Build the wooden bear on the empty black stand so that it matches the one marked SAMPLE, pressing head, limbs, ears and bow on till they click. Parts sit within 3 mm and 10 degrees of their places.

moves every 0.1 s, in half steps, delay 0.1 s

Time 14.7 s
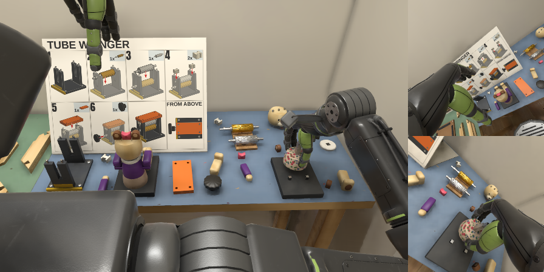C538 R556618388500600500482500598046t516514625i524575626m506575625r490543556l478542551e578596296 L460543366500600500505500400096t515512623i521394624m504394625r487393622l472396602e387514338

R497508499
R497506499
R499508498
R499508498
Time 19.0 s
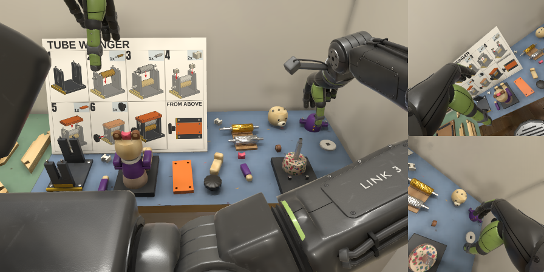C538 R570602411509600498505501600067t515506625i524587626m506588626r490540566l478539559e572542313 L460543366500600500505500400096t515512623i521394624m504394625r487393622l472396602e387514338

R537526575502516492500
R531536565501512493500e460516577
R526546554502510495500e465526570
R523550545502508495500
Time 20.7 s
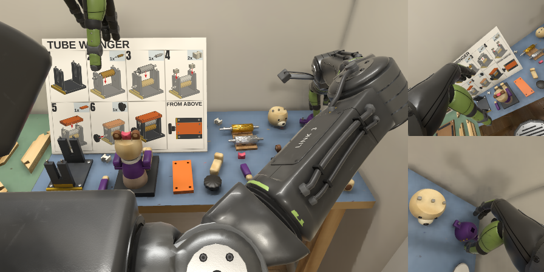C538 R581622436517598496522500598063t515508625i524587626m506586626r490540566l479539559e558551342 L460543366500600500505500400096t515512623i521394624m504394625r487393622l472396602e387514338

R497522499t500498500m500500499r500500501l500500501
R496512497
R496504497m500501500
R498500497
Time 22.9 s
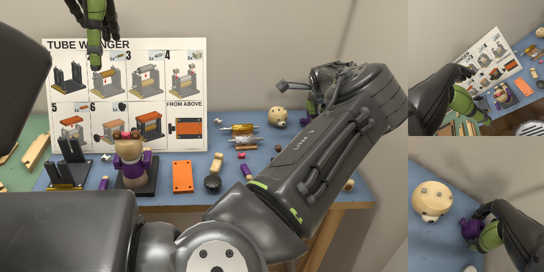C538 R581628436517598496522500598042t515516624i524573625m506573625r490540564l479539557e558553344 L460543366500600500505500400096t515512623i521394624m504394625r487393622l472396602e387514338

Rr500500497
Rr500500497
R498494497r500500497l500500498
R498480497
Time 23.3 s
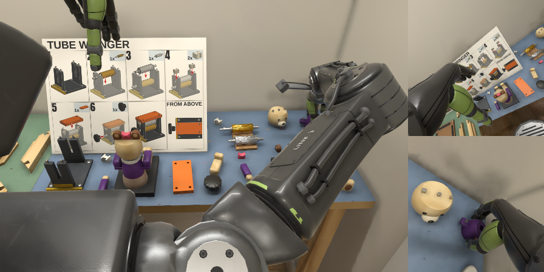C538 R581628436517598496522500598042t515516624i524573626m507573625r490540560l479540554e558553344 L460543366500600500505500400096t515512623i521394624m504394625r487393622l472396602e387514338

R498464497r500501497l500500498
R493446495
R488432491
R487426480500496500500m499489497r499501499l500501499
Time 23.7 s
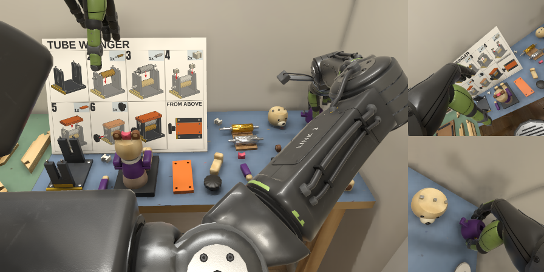C538 R581620435517598497522500598042t515516624i524573626m507573625r491541557l479540552e558550342 L461543366500600500505500400096t515512623i521394624m504394625r487393622l472396602e387514338

R484428468500492500500
R477432455500492500500
R468434447500492500500r500501499l500501499
R461444442500492500500e518460437
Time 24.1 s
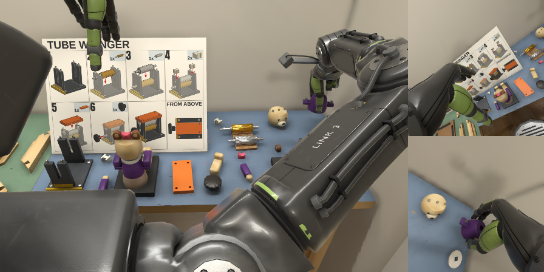C538 R577605428517598498517499599042t515516624i524573626m506573625r490542557l478541552e562541333 L460543366500600500505500400096t515512623i521394624m504394625r487393622l472396602e387514338

R459458438498492501500e516468438
R461474437498492501500
R465488437498492501500
R465494437498490501500
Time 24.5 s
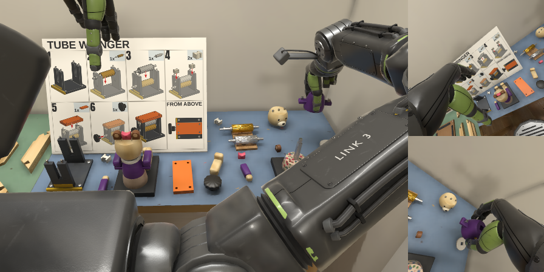C538 R569598415517598499511499599042t515516624i524573626m506573625r490542556l478542551e566535319 L460543366500600500505500400096t515512623i521394624m504394625r487393622l472396602e387515338

R461498435498490501500
R462498432500490500500
R463498429500490500500
R464500431497490499500e518516442
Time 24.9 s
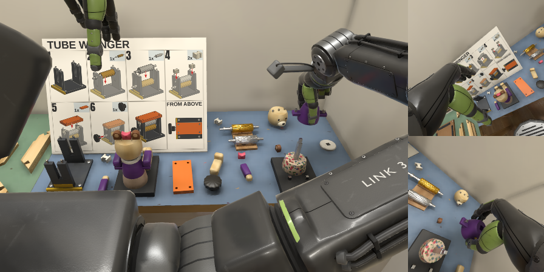C538 R562598401517598501503499600042t515516624i524573626m506573625r490542556l478542551e571536306 L460543366500600500505500400096t515512623i521394624m504394625r487393622l472396602e387515338

R469500435497492499500e512512448
R475500450498494501500e508508457
R483500466498496501500
R490500483
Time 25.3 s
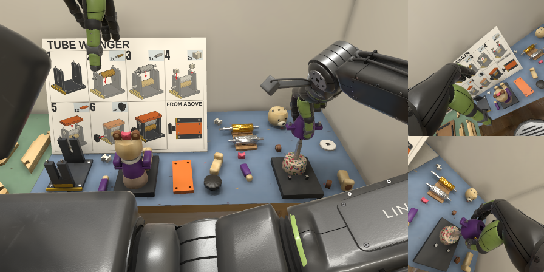C538 R556598389517599502497499600042t515516624i524573626m506573625r490542556l478542551e575539294 L460543366500600500505500400096t515512623i521394624m504394625r487393622l472396602e387515338

R496500493
hold
hold
hold
R498498501
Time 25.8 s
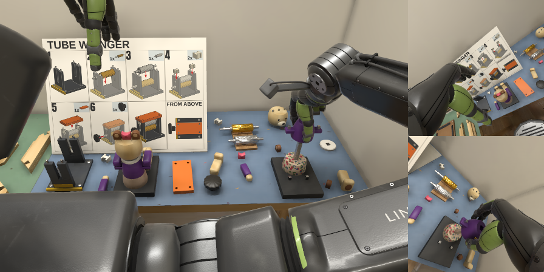C538 R555598387517599501497500600042t515516624i524573626m506573625r490542556l478542551e575539292 L460543366500600500505500400096t515512623i521394624m504394625r487393622l472396602e387515338

R498500501
R498504501
R497506499
R497508499
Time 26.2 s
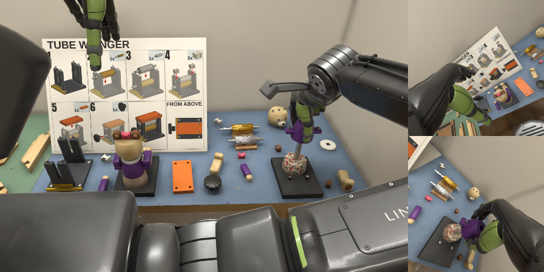C538 R555599387517599501497500600042t515516624i524573626m506573625r490542556l478542551e575539293 L460543366500600500505500400096t515512623i521394624m504394625r487393622l472396602e387515338

R497506499
R499506498
R499508498
R497508499
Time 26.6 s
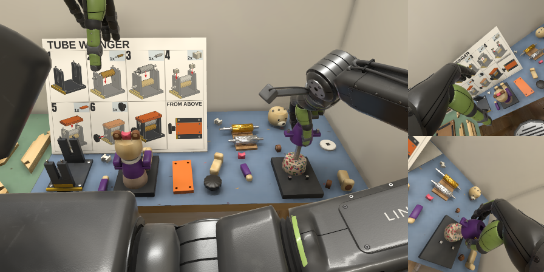C538 R555601387517599501497500600042t515516624i524573626m506573625r490542556l478542551e575540293 L460543366500600500505500400096t515512623i521394624m504394625r487393622l472396602e387515338

R497506499
R498506501
R500506500
R500508500
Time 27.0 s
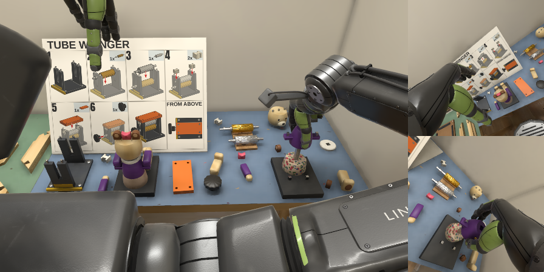C538 R555604387517599501497500600042t515516624i524573626m506573625r490542556l478542551e576541293 L460543366500600500505500400096t515512623i521394624m504394625r487393622l472396602e387515338

R497508499
R497512499
R497510499
R497510499
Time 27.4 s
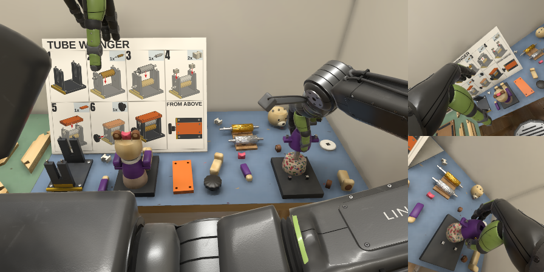C538 R555606388517599501497500600042t515516624i524573626m506573625r490542556l478542551e576542294 L460543366500600500505500400096t515512623i521394624m504394625r487393622l472396602e387515338

R497510499
R499508498
R499508498
R497508499
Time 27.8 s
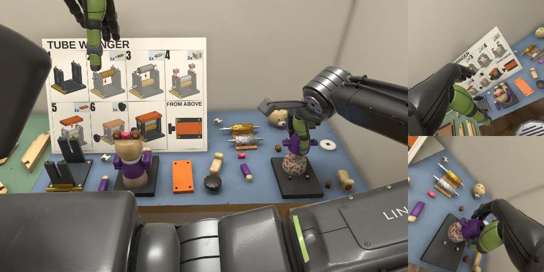C538 R556608388517599501497500600042t515516624i524573626m506573625r490542556l478542551e576543294 L460543366500600500505500400096t515512623i521394624m504394625r487393622l472396602e387515338

R497508499
R497508499
R497510499
R497508499
